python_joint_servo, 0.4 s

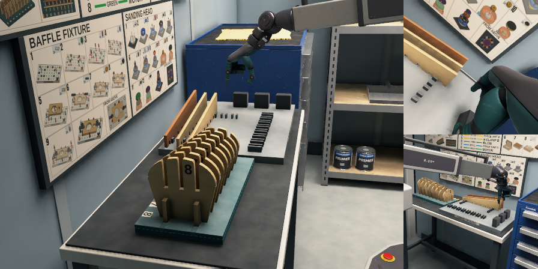R joints 29 80 189 19 -47 -31, 741 -311 137, 0 1 -100, 99 -11 0, 41, tips 15 7 122, 15 88 122, 6 37 87, -9 31 78, -18 32 70. Torso joints 687. Base. Camera 625 1204 518, 16 -92 -36, -99 -15 -4
arm.servo_j([0.498, 1.400, 0.189, 0.324, -0.820, -0.540])
arm.gripper.move(0.041)
arm.move_thumb(0.015, 0.007, 0.122)
arm.move_index(0.015, 0.088, 0.122)
arm.move_middle(0.006, 0.037, 0.087)
arm.move_ring(-0.009, 0.031, 0.078)
arm.move_little(-0.018, 0.032, 0.070)
torso.move(0.687)
base.move(0.000, 0.000, 0.000)

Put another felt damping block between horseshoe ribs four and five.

arm.servo_j([0.560, 1.385, 0.214, 0.367, -0.823, -0.624])
arm.move_middle(0.006, 0.037, 0.088)
arm.move_little(-0.018, 0.033, 0.071)
